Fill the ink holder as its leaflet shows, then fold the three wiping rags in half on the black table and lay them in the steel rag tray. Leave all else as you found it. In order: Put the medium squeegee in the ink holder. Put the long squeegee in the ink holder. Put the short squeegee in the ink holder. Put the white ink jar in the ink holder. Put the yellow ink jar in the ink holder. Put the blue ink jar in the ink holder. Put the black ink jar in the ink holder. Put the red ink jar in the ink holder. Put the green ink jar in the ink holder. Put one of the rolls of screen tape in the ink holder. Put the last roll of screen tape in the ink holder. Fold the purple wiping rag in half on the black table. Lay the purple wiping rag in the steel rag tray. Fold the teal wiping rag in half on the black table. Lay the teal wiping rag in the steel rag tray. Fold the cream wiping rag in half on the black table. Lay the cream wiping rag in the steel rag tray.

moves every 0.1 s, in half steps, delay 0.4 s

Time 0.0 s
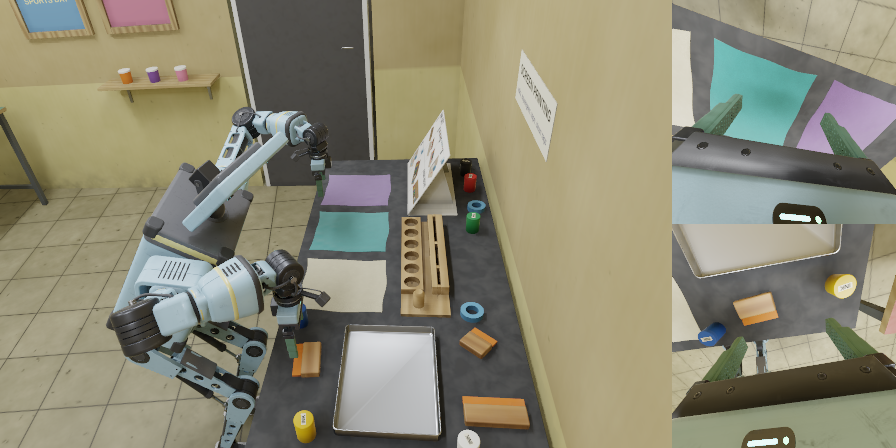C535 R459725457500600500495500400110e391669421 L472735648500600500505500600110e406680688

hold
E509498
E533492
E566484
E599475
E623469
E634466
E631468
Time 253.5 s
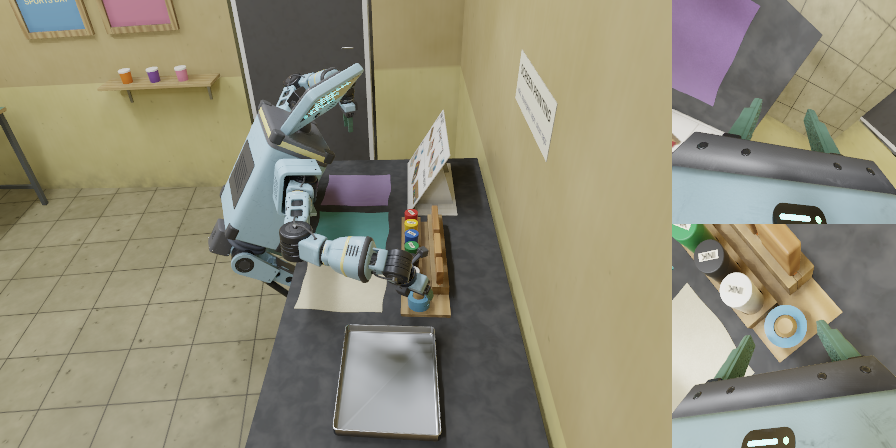C535 R543755522530586541581500441087e457709533 L502732770500600501476500597060e443694818

R481474568493518512494
R486478572493516512500e481488504
R493484575493516512500
R500490578492516510500
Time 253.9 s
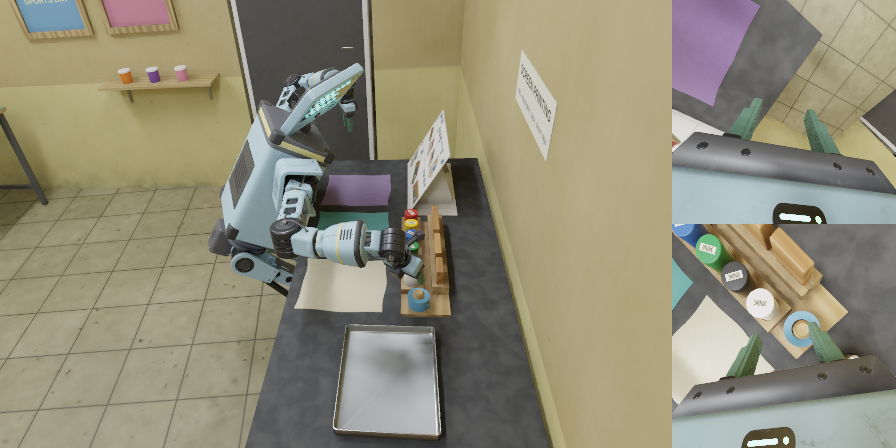C535 R539746530528589535576502435065e452705534 L502732770500600501476500597060e443694818

R504496580494514509495
R508498582495514511500
R510500583495514511500
R512502581494514509500
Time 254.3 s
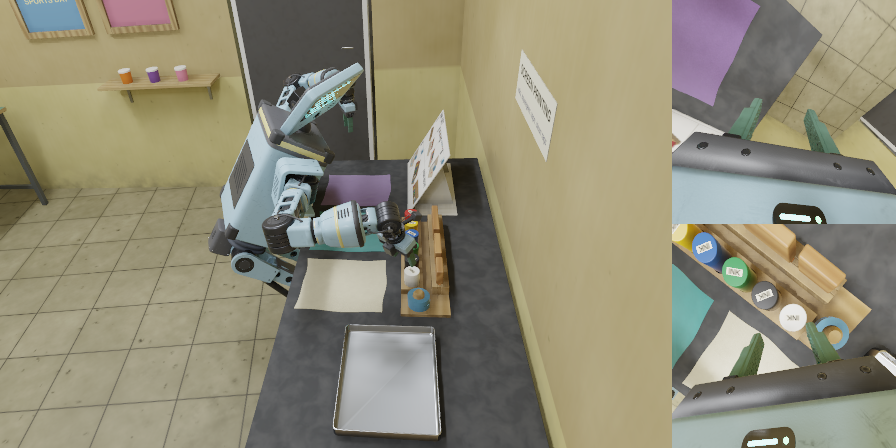C535 R537742546524593526566504425059e447702535 L502732770500600501476499597060e443694818

R510500583496514508496e557514498
R512498581496512508500e569524499
R515500579494512509500
R515502582494514509500
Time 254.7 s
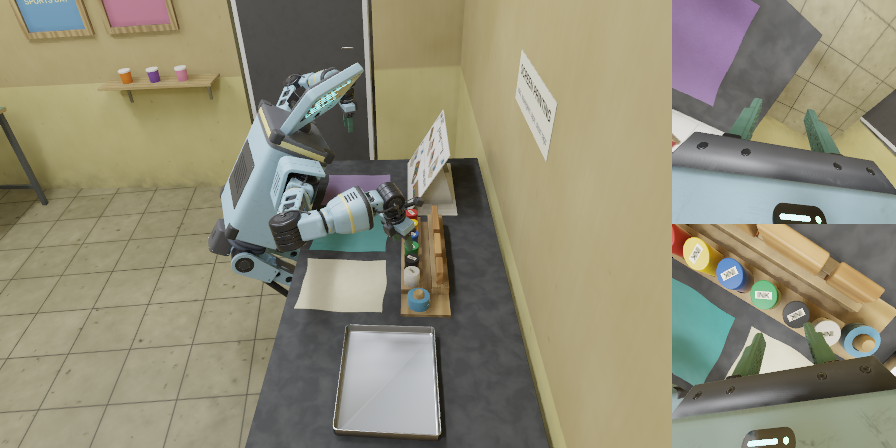C535 R539742564519596519557504418054e453700534 L502732770500600501476499597060e443694818

R513502583494514509496
R512500581494514509500
R512500581494514509497
R513502583494514509500
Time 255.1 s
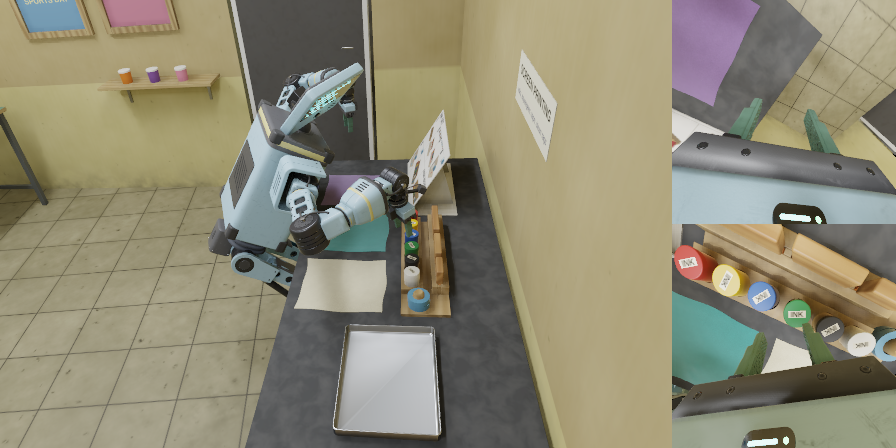C535 R542742582515598512548504412050e468704534 L502732770500600501476499597060e443694818

R513502583494514509500
R514500580494514509500e593518562
R513498576496512508496e576496557
R510496564496510508500e559486551
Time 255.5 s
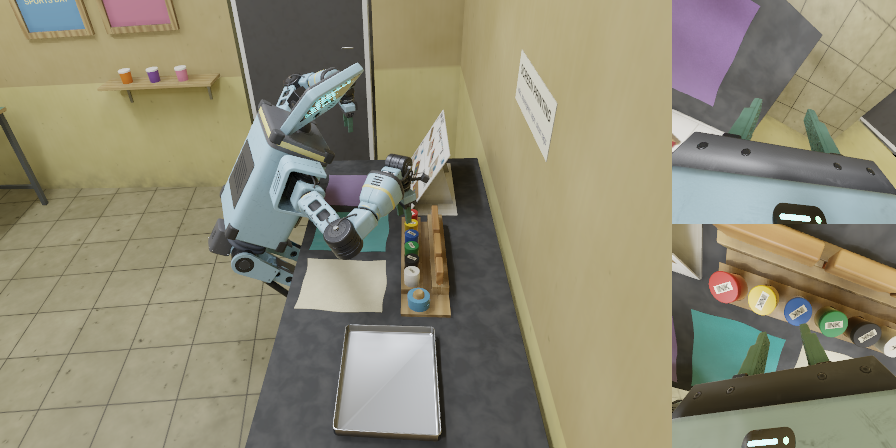C535 R544742600509599506538502408043e491715540 L502732770500600501476499597060e443694818

R508500550497508507500e542484539
R505502535498506504500e526488524
R502502521498504501500e515494514
R500500510e505498504
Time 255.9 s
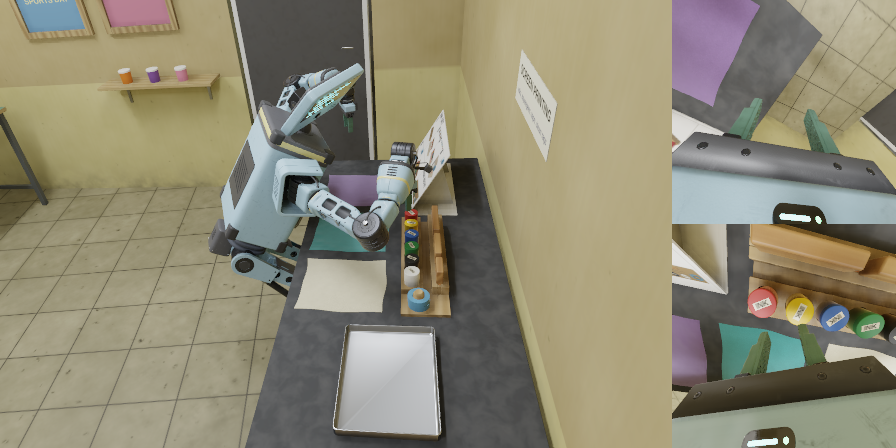C535 R547742618503600501529500404039e512720553 L502732770500600501476500597060e444694818

Re500498500
R500500500
hold
hold
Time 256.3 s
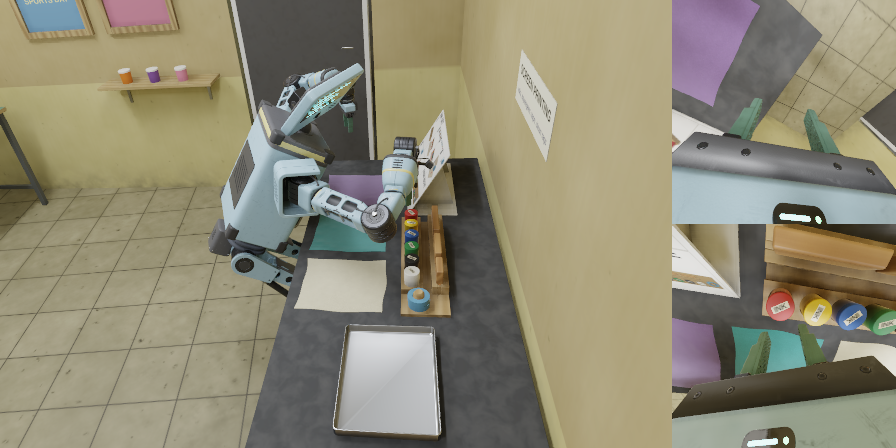C535 R548742624500600499525499403039e519718560 L502733770500600500476500597060e443694818

B498503497
B494507493
B489512488
B485517484
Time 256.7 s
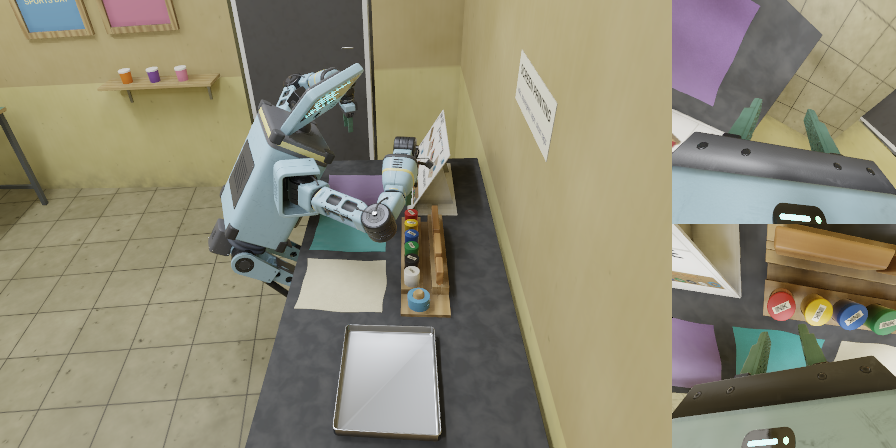C535 R548742624501600499525499403039e519717560 L502732770500600501476500597060e443694818

B482522480
B479526476
B476530472
B473533470
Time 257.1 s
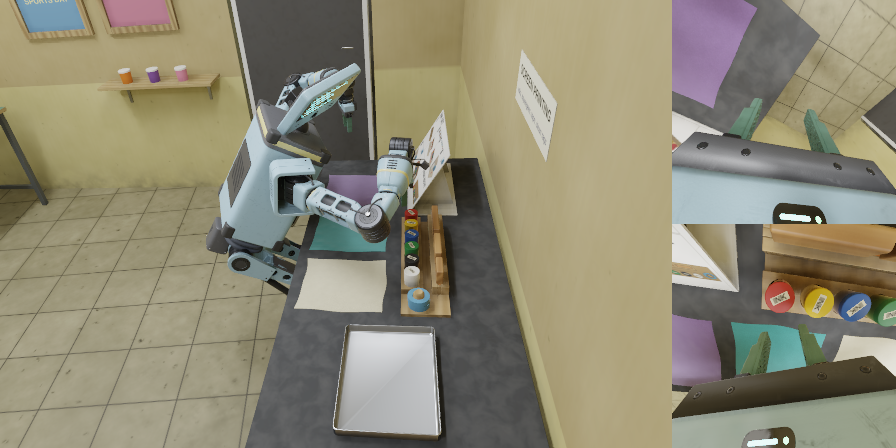C535 R543742624500600500522499402039e514717560 L500733770500600501478499598060e443694819

B472534468
B471536466
B470537465
B470537466
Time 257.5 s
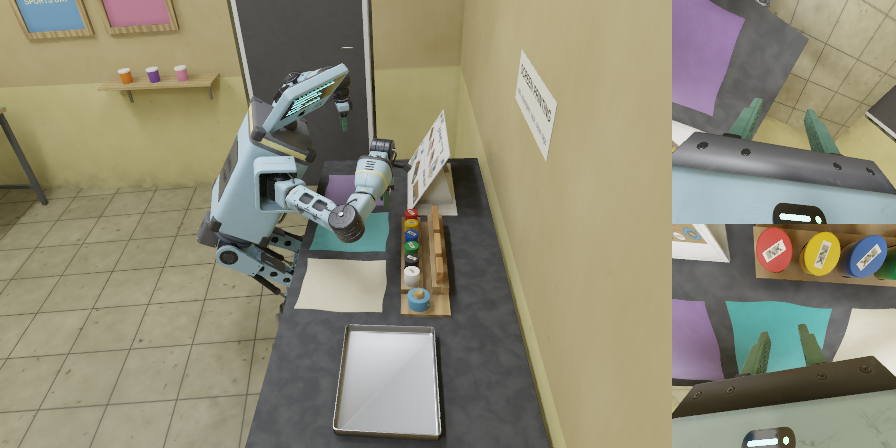C535 R529742624500600500516499401039e494717563 L496733773500600501485499599060e442694826

B471536467
B472535467
B474532469
B476529472
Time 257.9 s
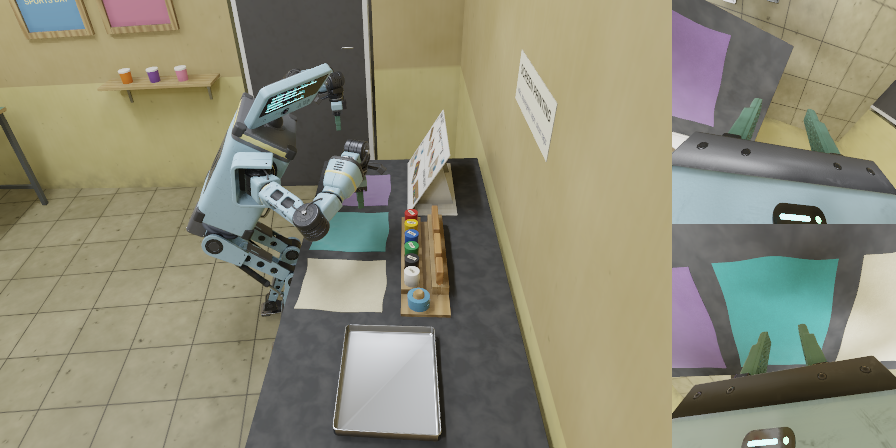C535 R504742626500600499504499400039e466717568 L489732778500600501496499600060e442694836

B478526476
B481523479
B485518483
B489513487
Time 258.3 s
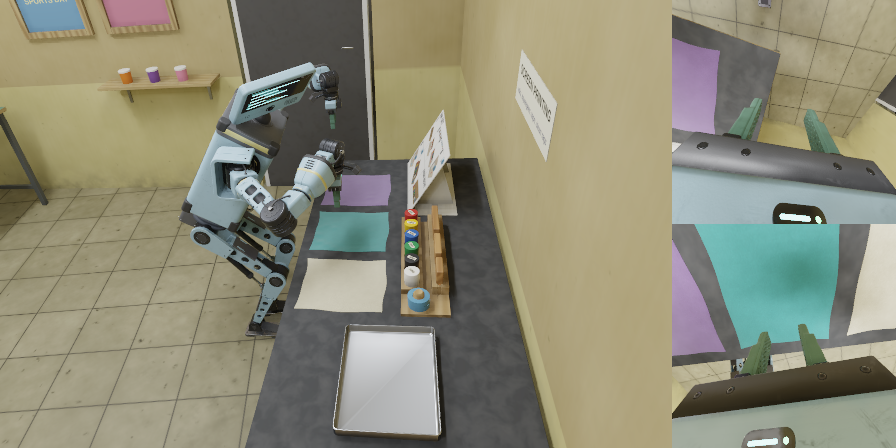C535 R484742631501600499494499400039e439717577 L484732783500600500506500600060e443694846

B493508492
hold
hold
hold
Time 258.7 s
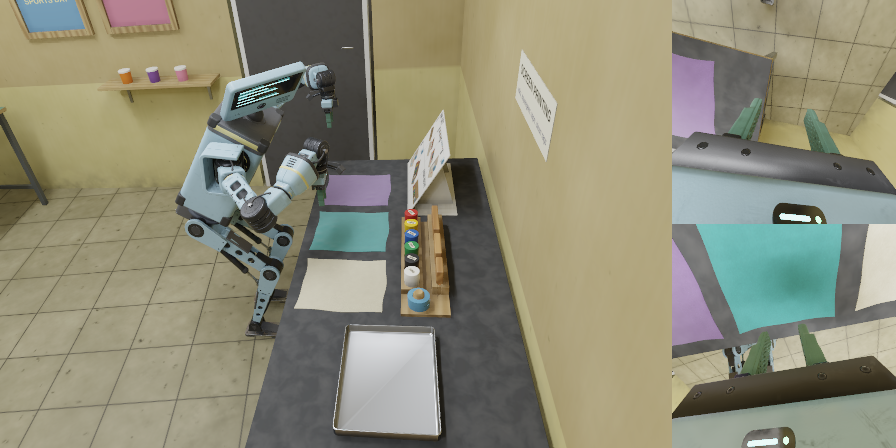C535 R471742635501600499488499401039e422717584 L480732787500600500512500599060e443694852

hold
hold
E502501
E517501
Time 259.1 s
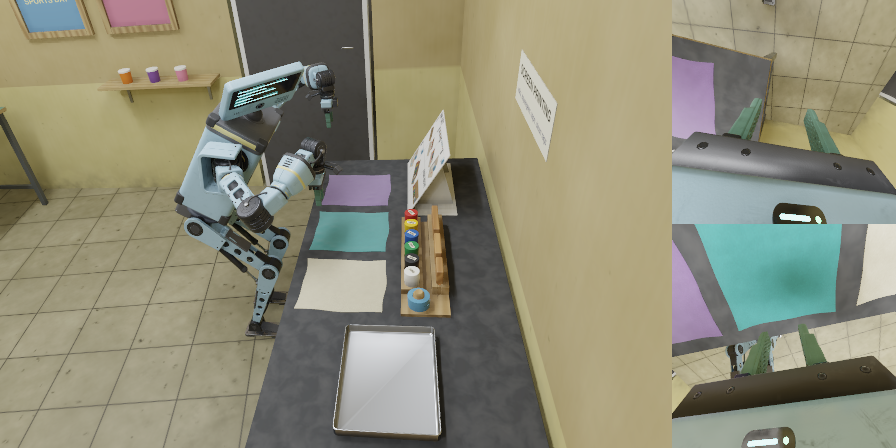C535 R470742635500600499487499401039e419717586 L480732787500600500513500599060e444694853

E546503
E580505
E609506
E625507
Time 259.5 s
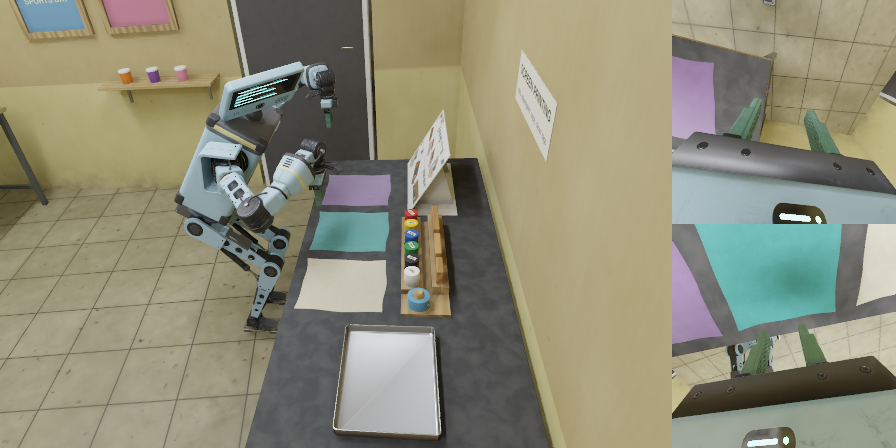C535 R470742635500600499487499401039e419717586 L480732787500600500513500599060e444694853

E625507
E609506
E580505
hold
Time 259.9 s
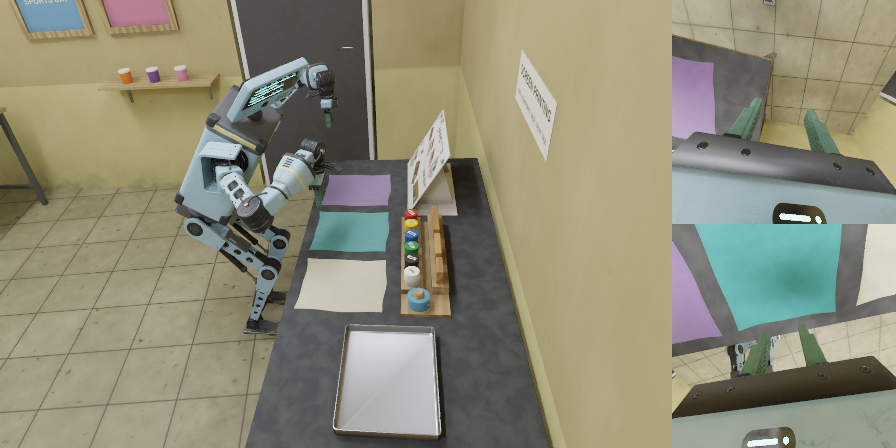C535 R470742635500600499487499401039e419717586 L480732787500600500513500599060e444694853

hold
hold
hold
hold
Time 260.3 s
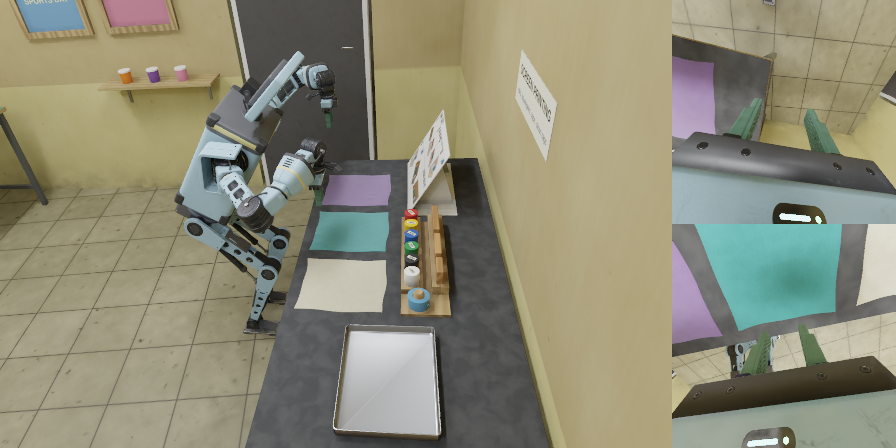C535 R470742635500600499487499401039e419717586 L480732787500600500513500599060e444694853

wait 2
R506502503 L505502493
R513504510e511492505 L510506487500500500503
R524508517e519486510 L522512479
R533510522500500500504e526486513 L532516470500500500494
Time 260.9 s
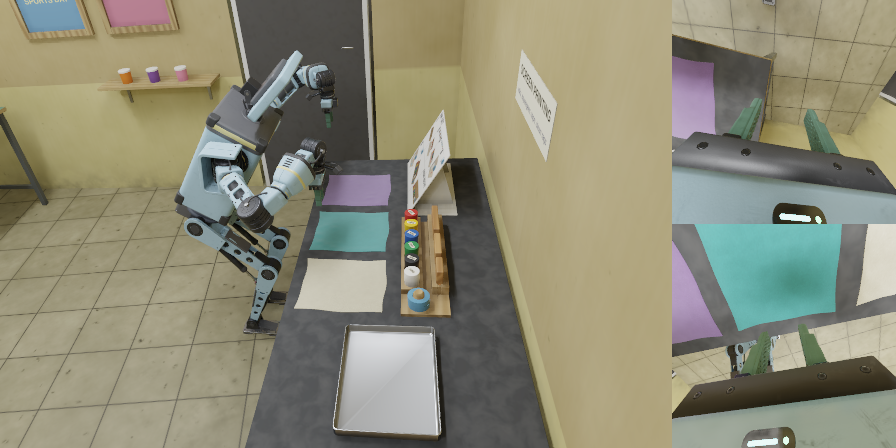C535 R470742635500600499487499401039e419717586 L480732787500600500513500599060e444694853

R544514529e535480520 L543520458
R553518534e539480523 L550524451500500500494
R557520537500500500497e544486529 L554526447
R557520539 L553528445
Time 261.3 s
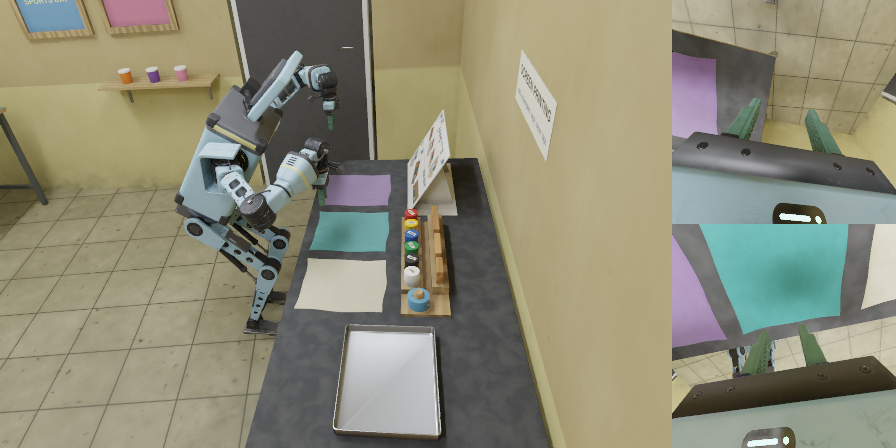C535 R474743638500600499487499401039e422716587 L484734784500600500513500599063e447693851

R560518541 L555526445
R560518543 L555530445500500498497
R562516542 L557528442500500498507e543502440
R562516541 L555528443e539500439
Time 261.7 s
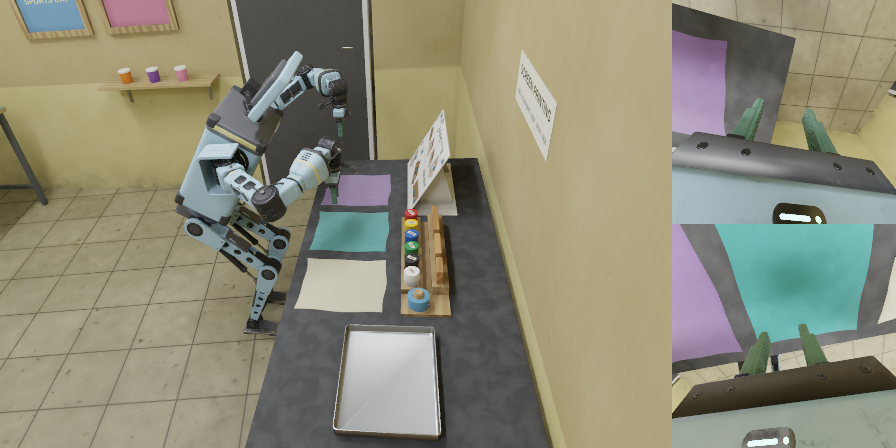C535 R484747644500600499487499401040e431712592 L493739774500600501513499599055e457692841

R559516537502500498505 L553526443
R559516537502500498503 L553526445498500500496
R559518539 L555526445
R560518541 L558526446500500498500
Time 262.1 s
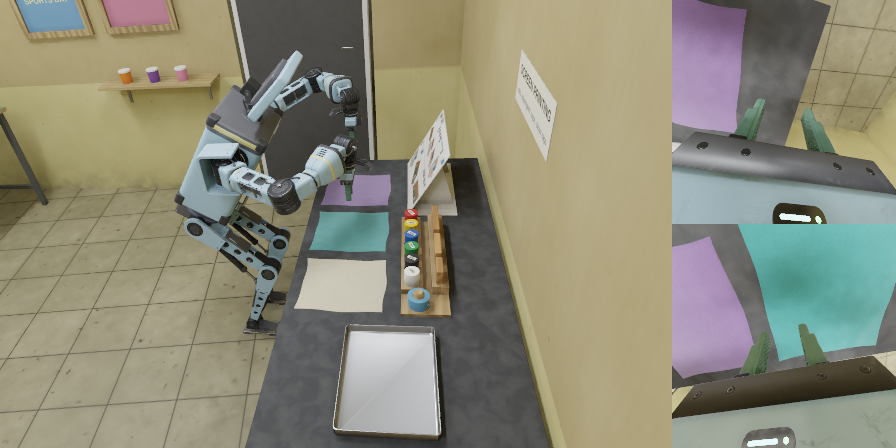C535 R499751654499600499487499401040e443713603 L507746760500600501513499599052e467692828

R559520539 L558524446
R559520537 L556524446500500498496
R555522535 L554526447
R548524532 L550528449
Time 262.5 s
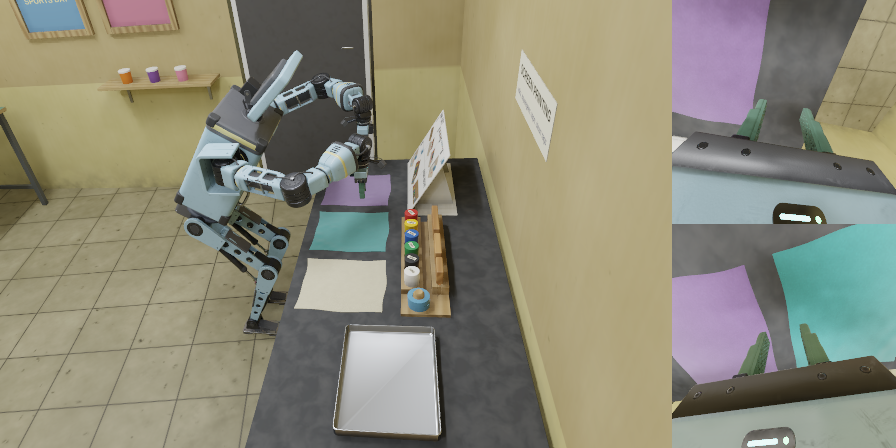C535 R512755663500600500487500401043e452714614 L519752748499600500513500599048e475695813

R542526531 L543530454
R536528528 L535530461
R527528521 L528532468
R520528516 L521534473
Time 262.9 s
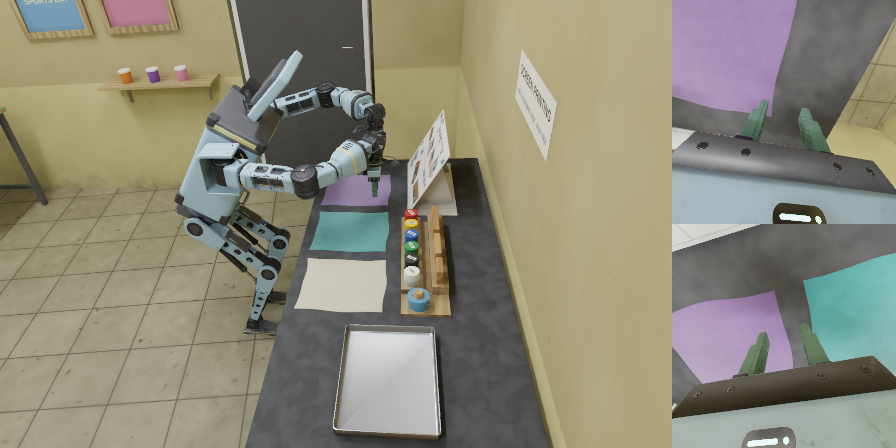C535 R525759671500600500487500401043e460715628 L531758736500600501513499599044e481700796

R513528510500502500500 L514532480
R509526507 L511530489
R504520503 L507524493
R500514502 L502518498
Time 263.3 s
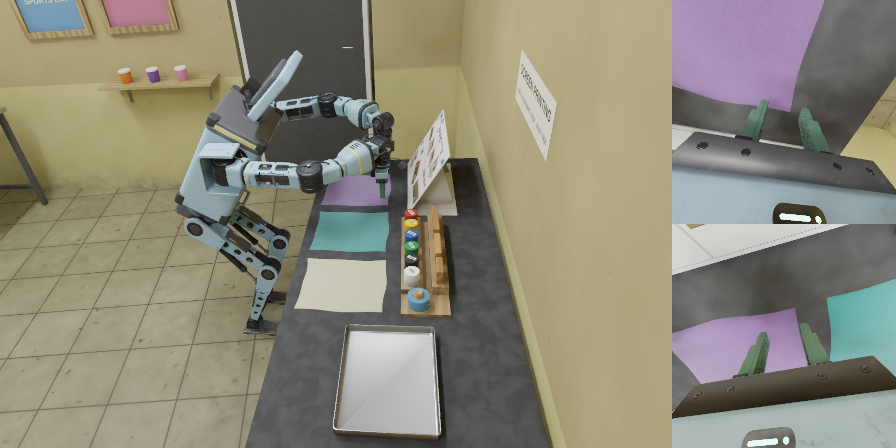C535 R531765676500600500487500401043e464717640 L538764728500600500513500599044e482705781

R500510502 L500512500
R500508500e500496498 L502506500
R500504500
L500502500
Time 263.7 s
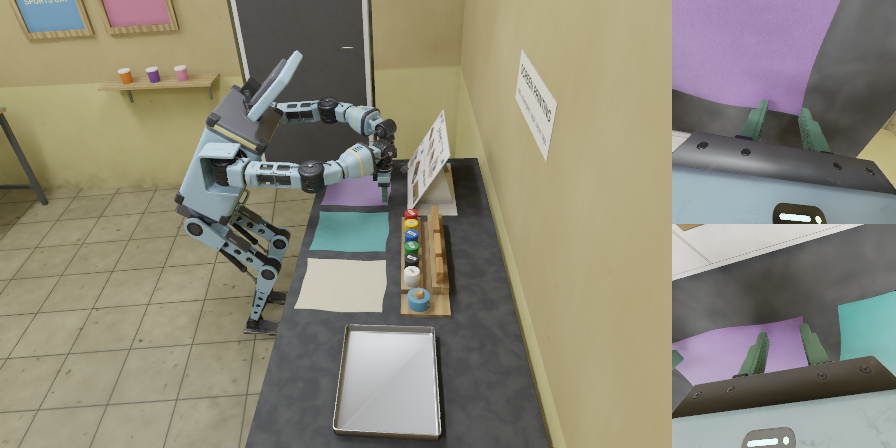C535 R534770677500600500486500401043e464719644 L540770725500600500513500599044e482710775

hold
L500500500
hold
R500506502 L499504496
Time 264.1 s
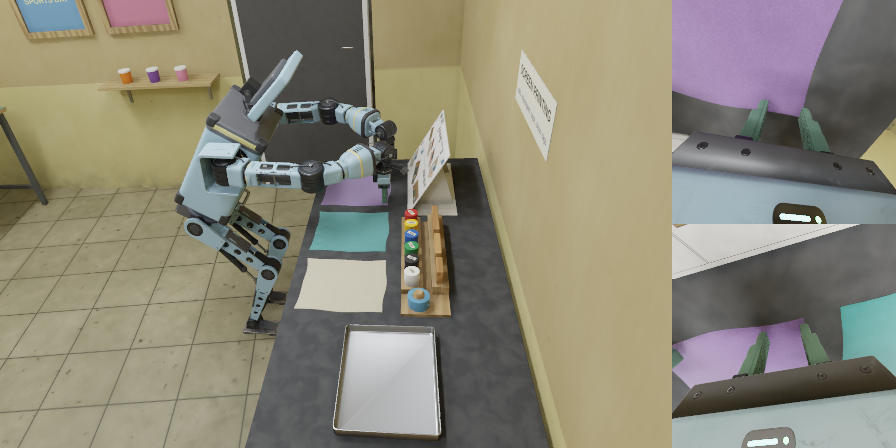C535 R534772678500600500486500401043e464719644 L540772725500600500513500599044e482711774

R500510502 L499508494
R500512502 L499510496
R500508500 L500508500
R500506500 L500508500
R500506500 L500506500
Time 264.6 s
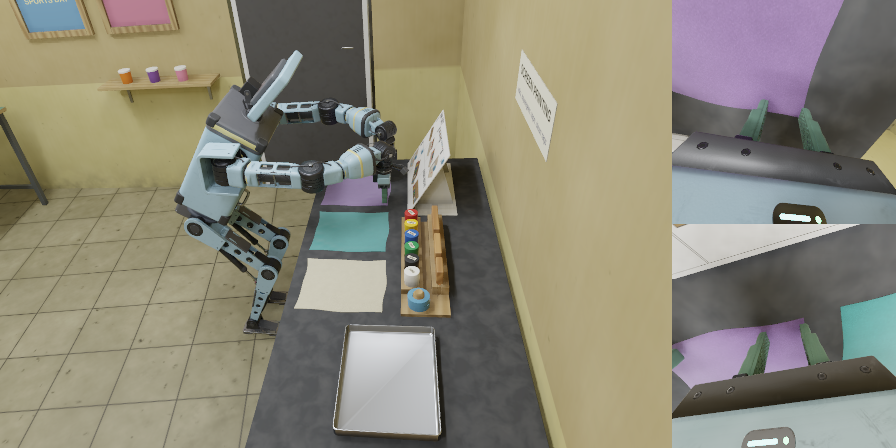C535 R534772678500600500486500401043e464719644 L540772725500600500513500599044e482711774

R500508500 L500506500
R500508500 L500508500
L500510500
hold
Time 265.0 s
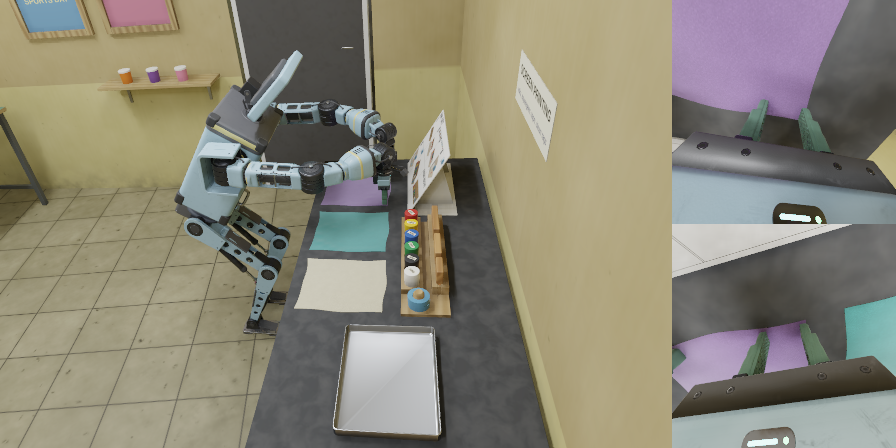C535 R534774678500600500486500401043e464721644 L540774724500600500513500599044e482712774

L500508500
hold
hold
R500508500500500500497 L500508500500502502496
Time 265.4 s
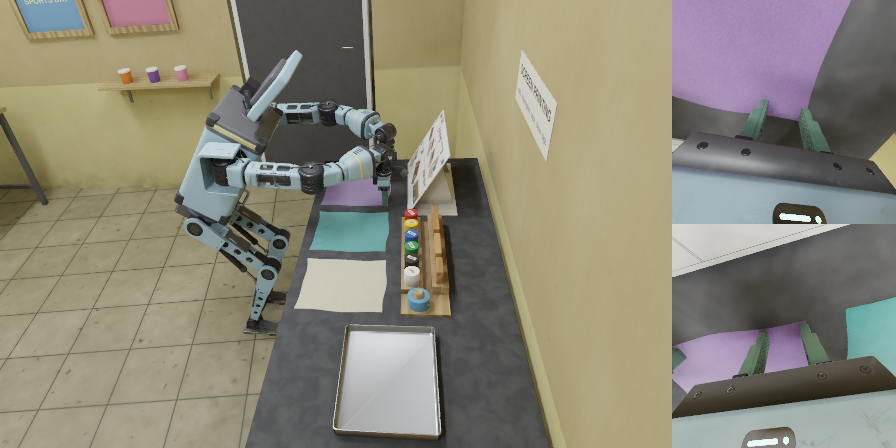C535 R534775678500600500486500401043e464721644 L540775724501600500513500599044e482713774

R500508502 L500508498
R501508504500500502495 L499508496500500500492
R501508506 L499508494
R501508506500500500495 L499508492500500500490
R501508508 L499508490
R501508506500498500496 L499506494500500502490
L499508494
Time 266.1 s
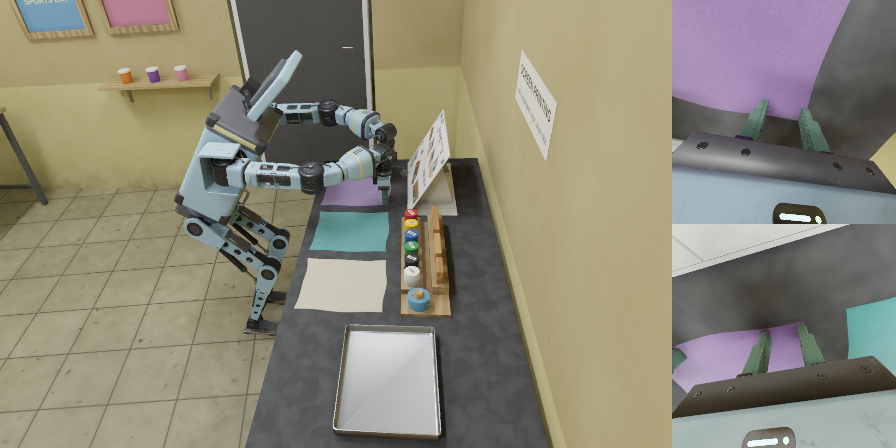C535 R534775678500600500486500401037e464721644 L540775724500600500513500599044e482713774

R501506506500500502496 L499508496500500500496
R501508508 L499508494
R501508506500500500496 L499508494500500500496
R501508508 L499506492
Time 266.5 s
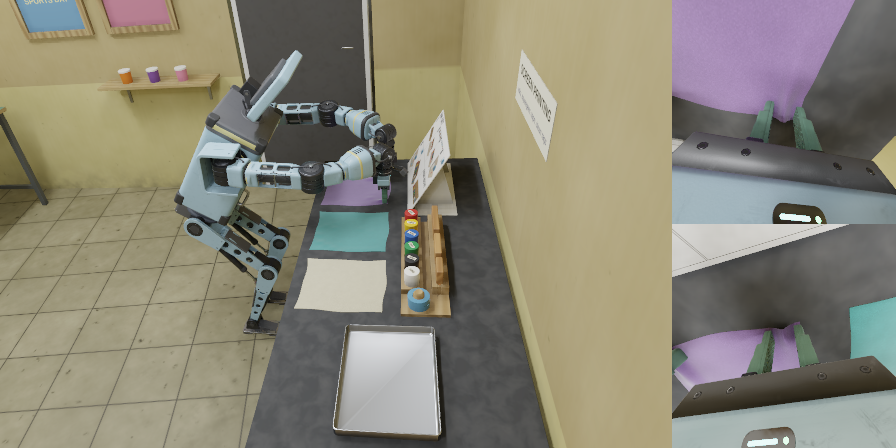C535 R534775679501600500487500401028e464721645 L540775723500600500513500599028e481713772

R501506506502500500496 L499508494500500502495
R501508508 L499508494
R501508506500500502496 L499508494500502500496
R501508508 L499508492
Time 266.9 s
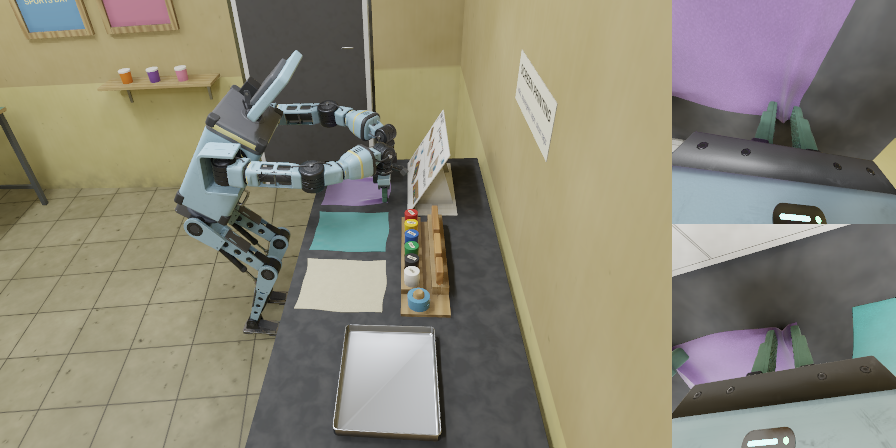C535 R534775680500600499487499401020e465721646 L540775722501600500513500599021e481713772

R501508508500500500496 L499508494500500500497
R501506508 L499508492
R501508506502500502497 L499506492500500500497
R501508508 L499508492
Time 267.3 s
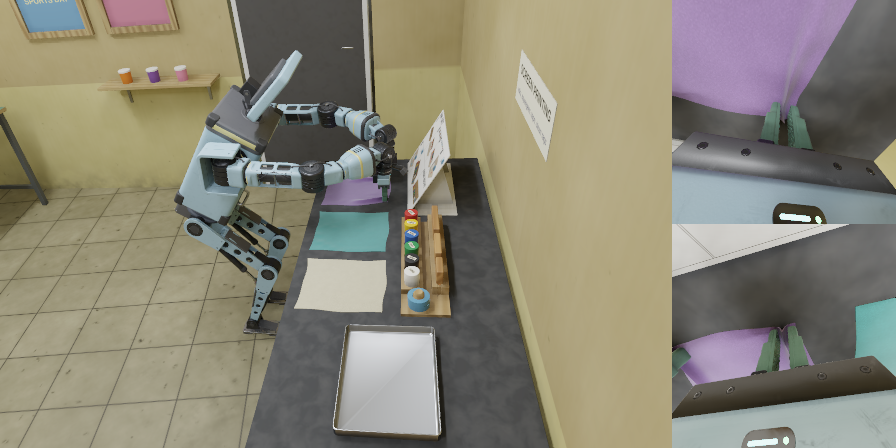C535 R534775681500600500486500401013e465721647 L540775721500600500513500599012e481713770

R501508506500498500500
hold
hold
hold
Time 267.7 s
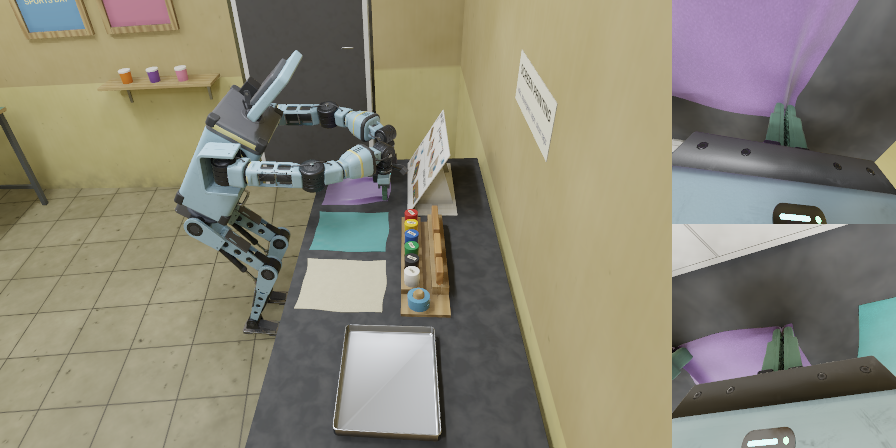C535 R534775682500600500486500401003e465721648 L540775720501600501513499599003e481713770

R502506504
hold
R501508504 L499506496
hold
L499508496
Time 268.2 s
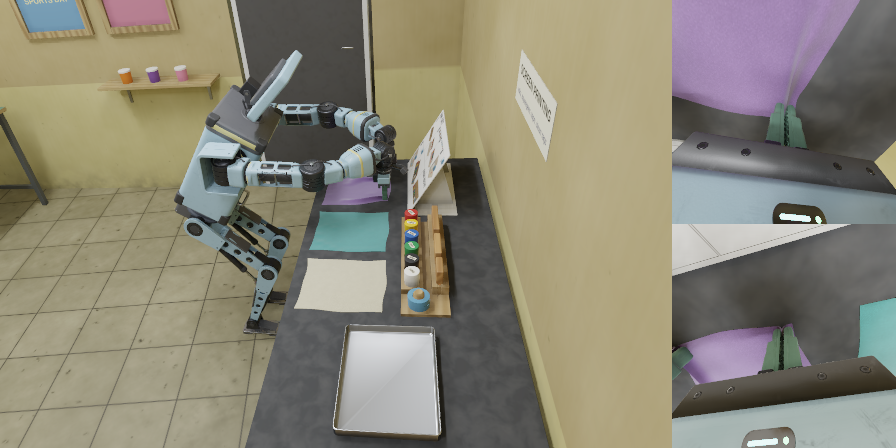C535 R534775682500600499487499401003e465721648 L540775720501600501513499599003e481713769

hold
hold
hold
hold
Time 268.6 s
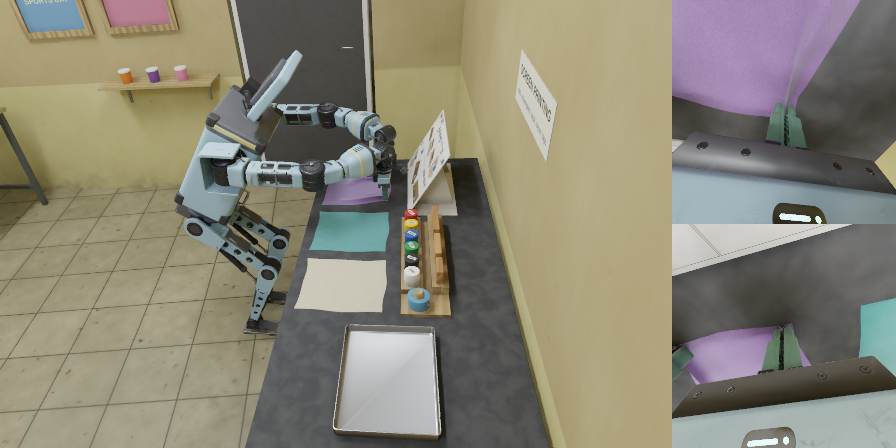C535 R534775682500600499487499401003e465721648 L539775720501600501513499599003e481713769

hold
hold
hold
hold
hold
hold
hold
hold
hold
L499506496
hold
L499508496
R500506502
hold
R500508502
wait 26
R500504502 L499504496
R500500502 L498502496
R498494502502502500500 L496494497
R496486502 L494486499498500500500
R490478501500500498500 L490476501498500498500
R484474504499500496500 L486472504
R480470505499500496500 L482468504499500496500
R476466503499500494500 L478466501499500494500
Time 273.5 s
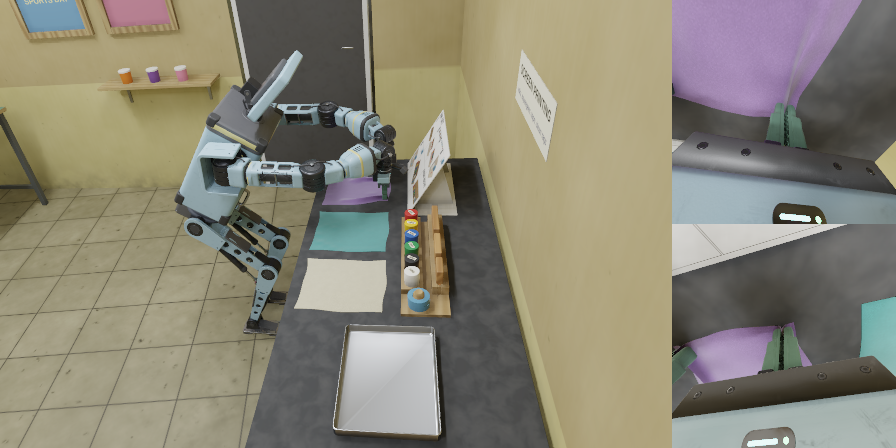C535 R534774683500600500486500401003e465721648 L539774719501600501513499599003e481713770

R474466503499500494500 L474466503497500494500
R472468504499500494500 L472466504497500494500
R470470506499500494500 L472468506499500492500
R470470504499500492500 L470470506499500492500
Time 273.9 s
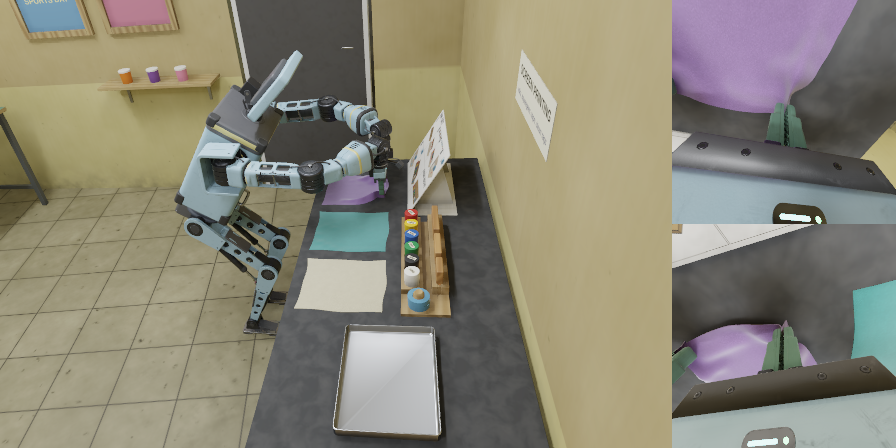C535 R531769683503600500486500401003e464719643 L536768720503600500513500599003e482708776

R470470502499500492500 L469472506499500494500
R468472502499500492500e490482471 L468474504499500492500
R466476504499500492500 L466476504499500492500
R467480506499500492500 L465478507499500492500
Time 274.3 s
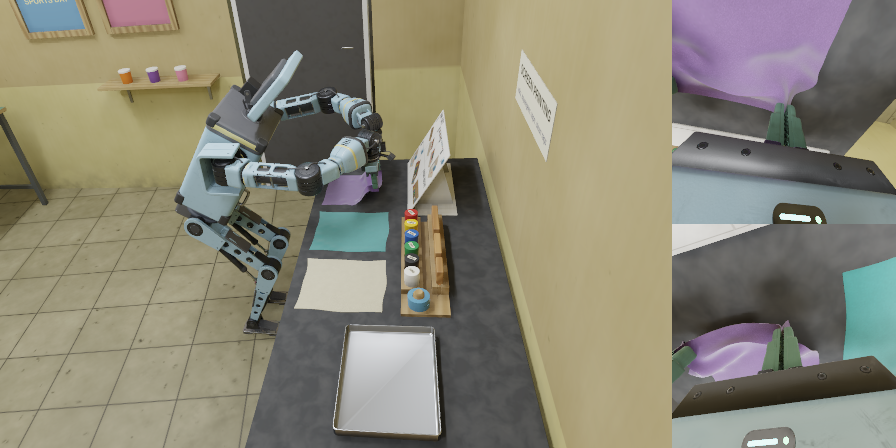C535 R525761684508600499486500401003e462717635 L530761721509600498514501599003e482702785

R465482507499500492500 L465480507499500490500
R462484503499500490500 L463486507499500490500
R462486503499500490500 L463488507499500490500e491480525
R460490505499500490500 L463492507499500490500e491480523
